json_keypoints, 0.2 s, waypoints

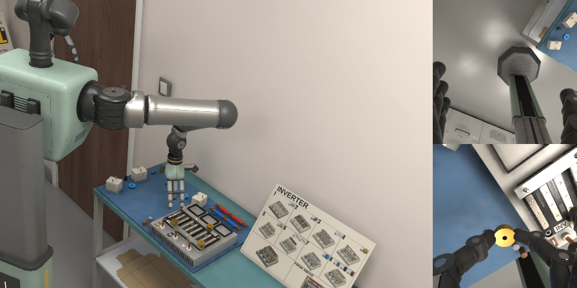R 374 -346 114, -9 -6 -99, -81 -57 11, 17, tips 0 -19 144, 23 79 145, 0 16 146, -23 84 143. L 438 209 547, 0 0 -100, 0 -100 0, 126, tips 0 76 145, 23 -74 147, 0 -74 147, -23 -74 147. Base. Camera -1084 -878 1239, 84 22 -49, 33 -93 14
{"right": {"points": [385.4, -338.1, 233.1, 389.1, -335.2, 111.8, 359.0, -356.4, 116.0], "thumb": [0.0, -18.6, 144.1], "index": [23.0, 78.6, 144.7], "middle": [0.0, 16.2, 145.8], "ring": [-23.0, 84.0, 143.1]}, "left": {"points": [438.0, 209.4, 667.0, 437.9, 136.4, 546.9, 437.7, 282.5, 547.0], "thumb": [0.0, 75.7, 144.9], "index": [23.0, -74.1, 146.5], "middle": [0.0, -74.1, 146.5], "ring": [-23.0, -74.1, 146.5]}, "base": [0.0, 0.0, 0.000]}

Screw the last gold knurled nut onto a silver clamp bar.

{"right": {"points": [379.7, -352.2, 236.6, 378.0, -354.1, 116.1, 366.2, -373.0, 118.7], "thumb": [0.0, 5.7, 132.6], "index": [23.0, 78.9, 144.5], "middle": [0.0, -19.3, 125.4], "ring": [-23.0, 88.7, 139.9]}, "left": {"points": [438.1, 209.8, 666.8, 437.8, 136.6, 546.9, 437.7, 282.7, 546.7]}}
